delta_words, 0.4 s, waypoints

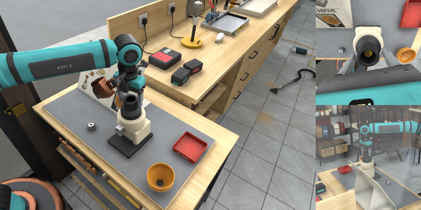R -85 555 606, 0 100 0, 91 0 -43, 76. Camera 807, 3 69 73, 100 -4 0

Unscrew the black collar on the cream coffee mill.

R down 9
